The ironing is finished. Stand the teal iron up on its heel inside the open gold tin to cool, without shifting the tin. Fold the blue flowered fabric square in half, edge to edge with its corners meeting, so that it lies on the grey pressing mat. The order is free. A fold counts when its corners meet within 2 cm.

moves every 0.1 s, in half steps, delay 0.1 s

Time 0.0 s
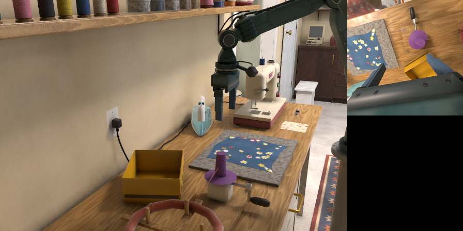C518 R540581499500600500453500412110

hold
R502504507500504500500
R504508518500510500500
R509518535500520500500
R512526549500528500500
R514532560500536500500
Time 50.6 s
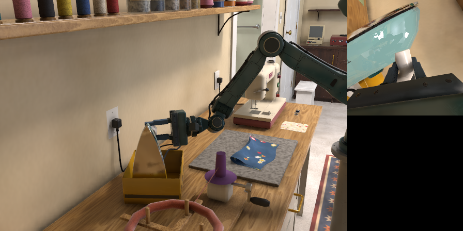C518 R476594501401503486495401510036

hold
hold
R503502497
R503496497
R503490497
R501486498
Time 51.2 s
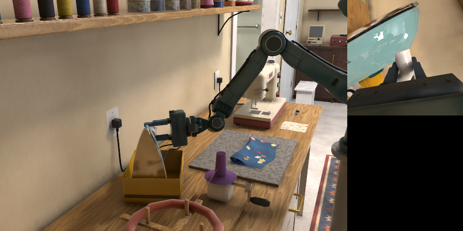C518 R476594499401504487495400508036

hold
hold
hold
hold
hold
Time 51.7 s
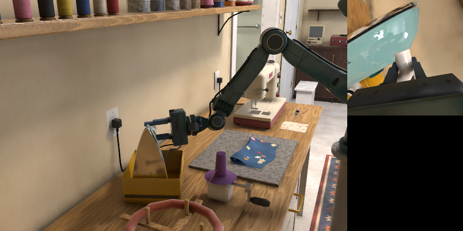C518 R476594499401506486493400507036

hold
R499490502
hold
R499490502
hold
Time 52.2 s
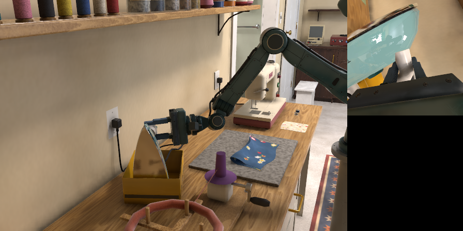C518 R476593499401505486493401508036

hold
hold
R501488498497500501500
R499480496501498503500
R499478496506498502500
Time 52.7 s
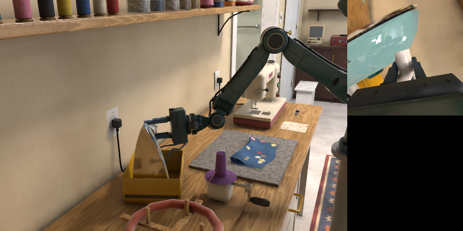C518 R476592499401506486493400507036

R498482499508498503500
R497488501510498502500
R496492505508498503500
R496494505506500502500
R498496506504500501500
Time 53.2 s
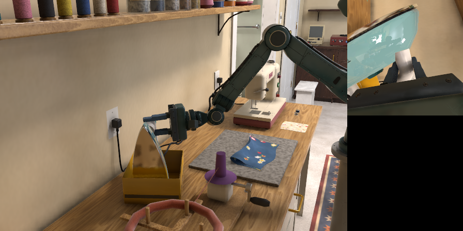C518 R476590499401506485494400497036

hold
hold
hold
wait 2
R500498500
hold
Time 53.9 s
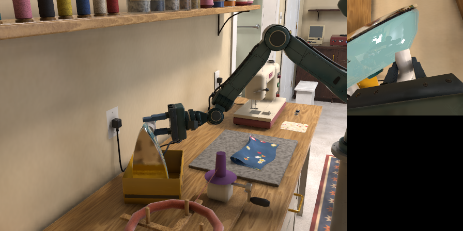C518 R475590500401507485494400494036

R500498500
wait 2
R497496497494500498500
R492496497491502495500
R489496496489504490500
R486496497487506489500
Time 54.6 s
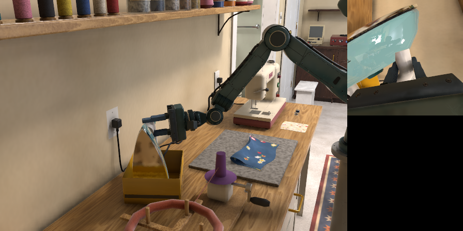C518 R475591499401509486492400496036

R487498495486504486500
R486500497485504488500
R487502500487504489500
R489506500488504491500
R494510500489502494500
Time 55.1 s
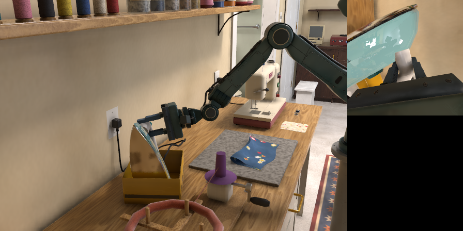C518 R471591499402518488481402504036

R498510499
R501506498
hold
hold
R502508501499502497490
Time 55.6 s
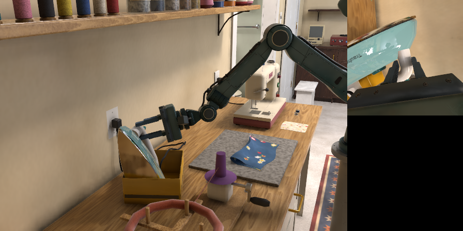C518 R470593499403520488479403509026

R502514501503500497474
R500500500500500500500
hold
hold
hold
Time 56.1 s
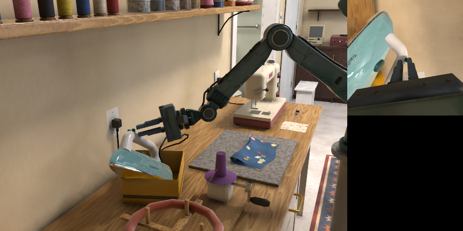C518 R470593499403520489479403509003

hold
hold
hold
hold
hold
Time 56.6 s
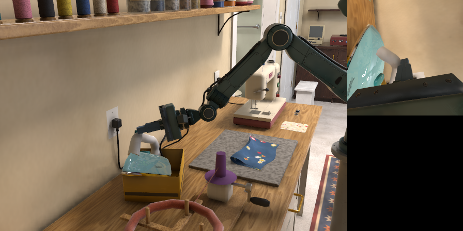C518 R470593499403520489479403509000

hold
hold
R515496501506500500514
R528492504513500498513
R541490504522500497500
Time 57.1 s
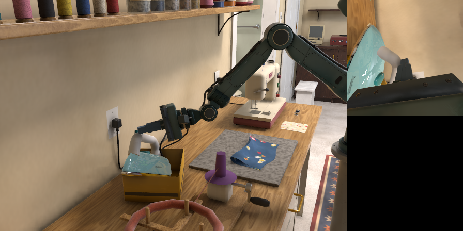C518 R472592499403520489479402507000

R542494502529500496521
R529504496536500496500
R512510491538500495516
R502518490540500495500
R498518489540500495518
